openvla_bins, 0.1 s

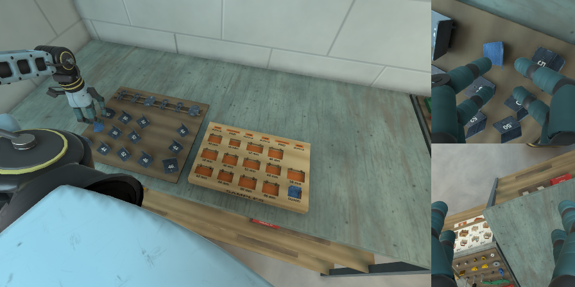R 465 206 196, 0 56 83, -81 -49 33, 112, tips 19 -66 131, 19 66 131, -19 66 131, -19 -66 131. L -414 -94 714, 1 56 83, -4 -83 56, 23, tips 19 19 131, 19 -20 131, -19 -19 131, -19 19 131. Base. Head 36 56. Camera 601, 0 -56 -83

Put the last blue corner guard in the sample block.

128 128 128 128 128 128 255 128 128 128 128 128 128 128 128 128 128 128 128 128 132 133 129 129 130 32 128 126 128 128 130 128 128 130 128 128 126 128 128 128 128 128 128
